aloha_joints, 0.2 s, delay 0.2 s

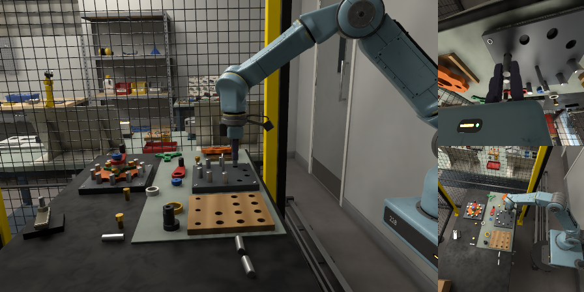R joints 14 36 -3 89 -16 64 -35, 599 -151 54, 0 0 -100, 0 100 0, 13. Torso joints 588. Base. Camera 685 692 318, -5 -96 -27, -100 6 -3
[0.238, 0.636, -0.053, 1.545, -0.272, 1.125, -0.606, 0.17, 0.588, 0.000, 0.000, 0.000]

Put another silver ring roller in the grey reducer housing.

[0.237, 0.638, -0.052, 1.557, -0.267, 1.109, -0.600, 0.00, 0.588, 0.000, 0.000, 0.000]
